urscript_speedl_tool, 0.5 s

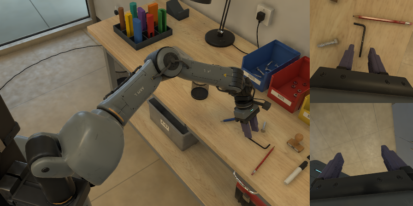R -17 674 165, 3 100 6, 46 4 -89, 94. L 350 1001 806, 29 91 -31, -73 0 -69, 36. Base. Camera 1046, -3 71 70, 100 4 0

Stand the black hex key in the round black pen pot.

speedl(in_tool([0.000, 0.000, 0.000, 0.00, 0.00, 0.00]), a=5) # right
rq_move(0) # right
speedl(in_tool([-0.022, 0.001, 0.048, 0.00, 0.01, 0.02]), a=5) # left
rq_move(205) # left
set_base([0.000, 0.000, 0.000])
